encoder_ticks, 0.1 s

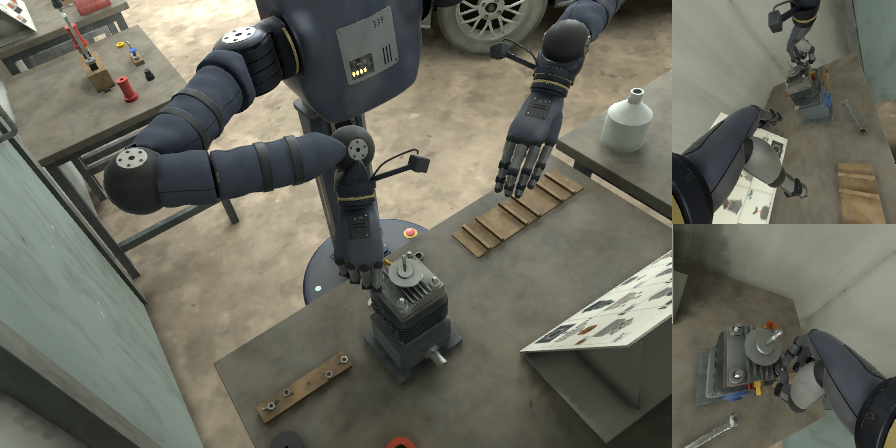R joints 96 55 -106 133 50 -94 113, 453 -237 203, 0 0 -100, 84 -55 0, 2, tips 17 35 106, 19 58 109, 6 45 71, -10 41 64, -22 40 58. L joints 83 57 -87 126 82 -43 9, 440 75 248, 3 -19 -98, -47 87 -18, 96, tips 15 14 122, 21 -109 123, 4 -109 124, -13 -109 121, -28 -107 100. Torso joints 700. Base. Camera 896 -456 894, -63 25 -74, 52 84 -16
3140,2679,842,3562,2622,981,3332,2,17,35,106,19,58,109,6,45,71,-10,41,64,-22,40,58,2998,2695,1063,3477,2984,1559,2154,96,15,14,122,21,-109,123,4,-109,124,-13,-109,121,-28,-107,100,700,0,0,2048

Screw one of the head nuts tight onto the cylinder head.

3139,2677,842,3561,2622,981,3332,0,19,34,106,18,60,109,6,45,71,-10,41,63,-21,40,58,2998,2695,1063,3476,2985,1559,2153,96,15,15,122,21,-108,123,4,-109,124,-13,-110,121,-28,-107,99,700,0,0,2048
